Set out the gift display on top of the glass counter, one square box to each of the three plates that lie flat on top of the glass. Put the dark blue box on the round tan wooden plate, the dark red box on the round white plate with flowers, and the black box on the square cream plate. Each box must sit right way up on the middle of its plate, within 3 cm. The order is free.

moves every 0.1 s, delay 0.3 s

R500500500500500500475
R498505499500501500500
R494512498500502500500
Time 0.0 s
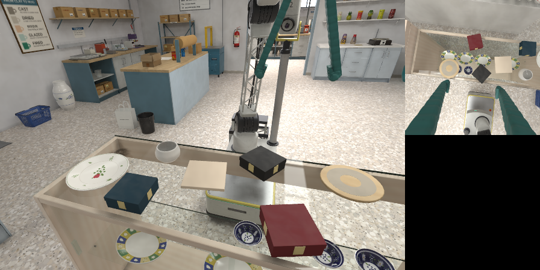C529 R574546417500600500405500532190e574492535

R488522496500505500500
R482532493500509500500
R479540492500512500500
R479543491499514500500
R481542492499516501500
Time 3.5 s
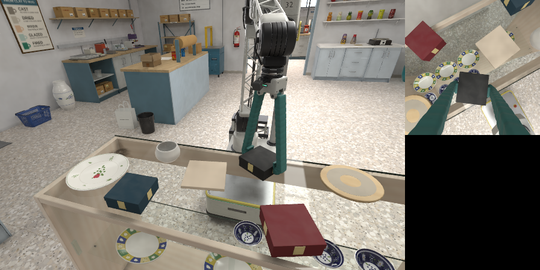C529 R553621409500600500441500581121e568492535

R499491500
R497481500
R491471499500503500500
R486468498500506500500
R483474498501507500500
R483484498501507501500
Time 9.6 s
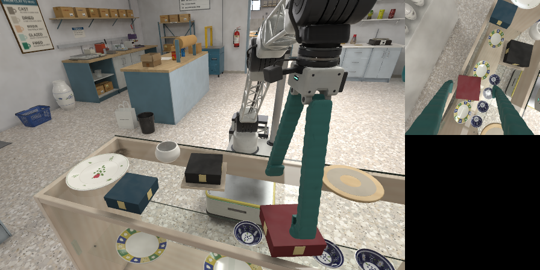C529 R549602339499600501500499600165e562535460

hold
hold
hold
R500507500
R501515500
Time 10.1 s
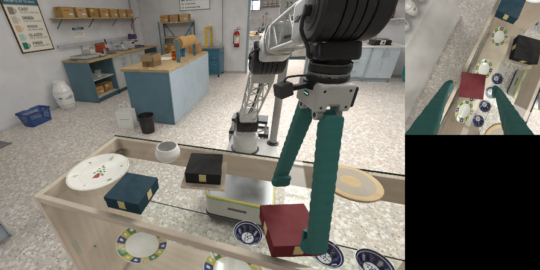C529 R552605337500600500499500600165e563535460

R501521500
R500523501500500500460
R500522500500500500460
R500519500499500500460
R500513501
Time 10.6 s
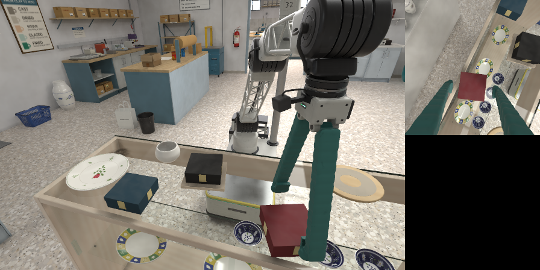C529 R552614337500600501499499600165e563533462

R500508501499500500460
R500504500500500500465
R500501500
hold
hold
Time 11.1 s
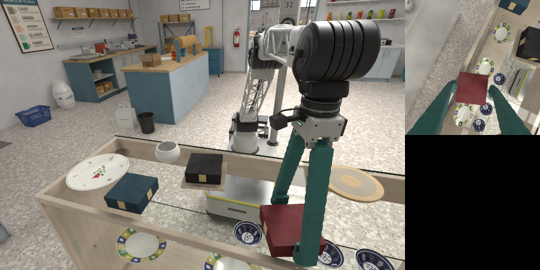C529 R552620337500600500499500600137e563531464

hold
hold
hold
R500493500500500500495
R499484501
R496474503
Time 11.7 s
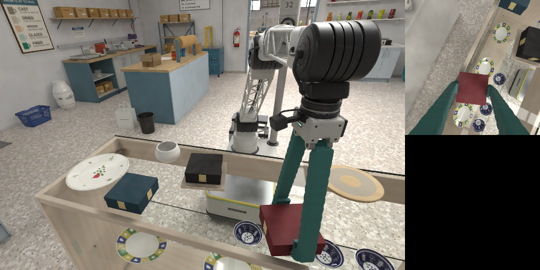C529 R552620337500600500499500600120e563532464

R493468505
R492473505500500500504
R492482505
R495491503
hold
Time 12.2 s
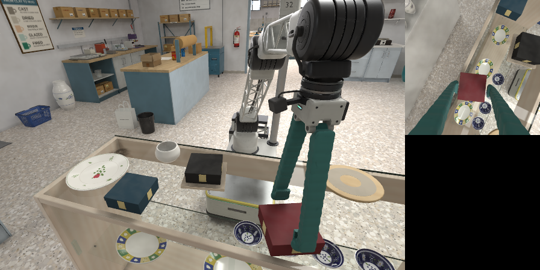C529 R550610338500600500499500600122e562532464

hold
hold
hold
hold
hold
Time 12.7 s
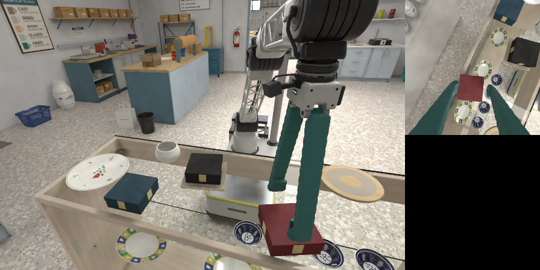C529 R548605339500600500499500600121e561532463

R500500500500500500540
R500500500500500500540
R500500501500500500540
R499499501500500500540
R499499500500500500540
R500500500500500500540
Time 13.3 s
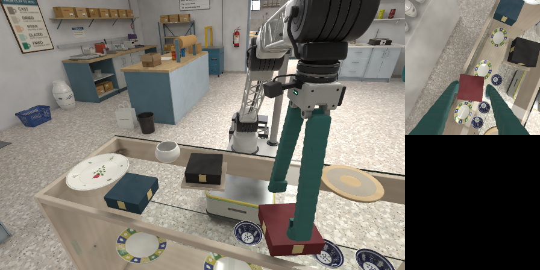C529 R548606339500600500499500600117e561532463

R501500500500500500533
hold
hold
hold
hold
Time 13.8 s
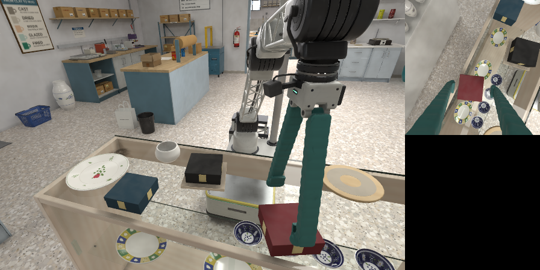C529 R548605339500600500499500600154e561532463

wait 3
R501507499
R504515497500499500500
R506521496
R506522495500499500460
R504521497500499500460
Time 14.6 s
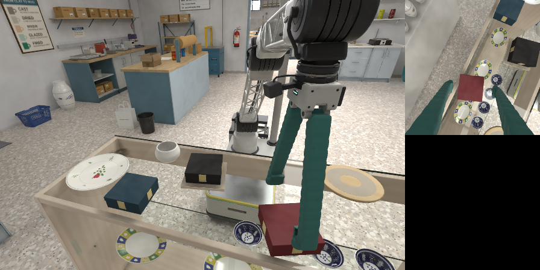C529 R548608339500600500499500600165e562532463

R501519499499499500460
R500513501
R500509501499500500460
R500505500500500500463
R500500500
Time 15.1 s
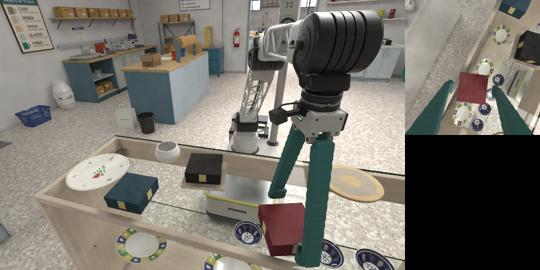C529 R551618337500600501497499600160e563532463

R500499500
hold
hold
hold
hold
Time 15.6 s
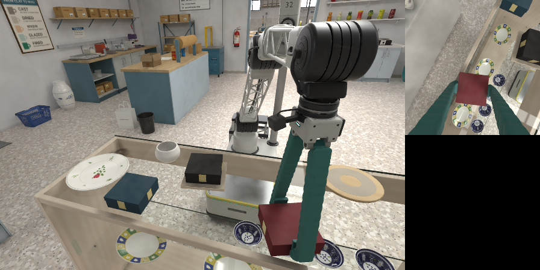C529 R551620337500600500497500600123e563531464

R500493500
R499484501
R496474503
R493469505
R491472505
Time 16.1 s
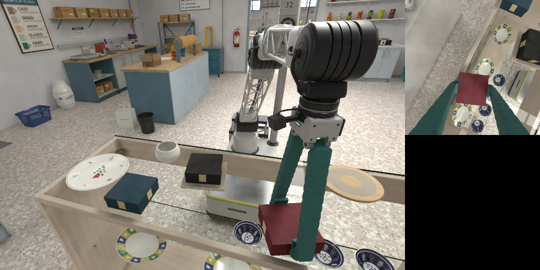C529 R551619337500600500497500600120e563531464

R491481504
R495491502
hold
R500500500
hold
